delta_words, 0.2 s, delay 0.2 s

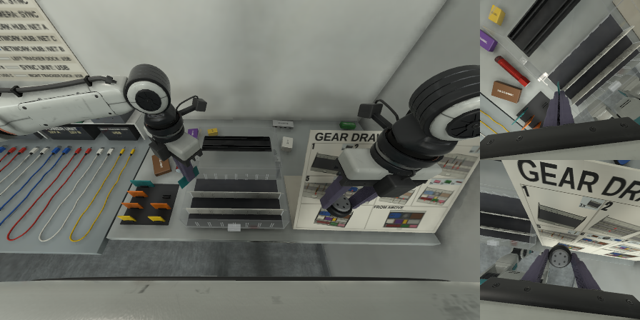R 234 357 154, 0 100 0, 100 0 0, 56. L -149 394 252, 0 100 0, 80 0 -60, 2. Base. Head 0 52. Camera 514, 0 79 62, 100 0 0

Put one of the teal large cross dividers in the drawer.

R right 0 tipaway 0 close 7 L right 40 away 7 ccw 16 close 2 B500500500 E501500
